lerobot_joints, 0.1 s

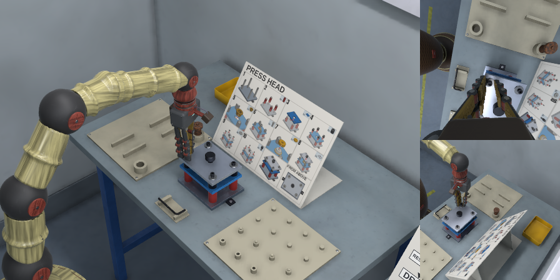R joints 5 10 21 80 0 69 -101, 623 -49 128, 0 0 -100, 99 11 0, 21. Torso joints 49. Base. Camera -514 -1050 1470, 59 47 -65, 62 -79 -1
{"j1.pos": 4.8, "j2.pos": 9.9, "j3.pos": 20.7, "j4.pos": 79.9, "j5.pos": -0.1, "j6.pos": 69.3, "j7.pos": -101.1, "grip.pos": 16, "t1.pos": 49.4, "forward.pos": 0.0, "left.pos": 0.0, "turn_left.pos": 0.0}

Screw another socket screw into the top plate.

{"j1.pos": 4.7, "j2.pos": 10.0, "j3.pos": 20.7, "j4.pos": 79.9, "j5.pos": -0.2, "j6.pos": 69.2, "j7.pos": -130.1, "grip.pos": 16, "t1.pos": 49.4, "forward.pos": -0.2, "left.pos": -0.2, "turn_left.pos": 0.0}
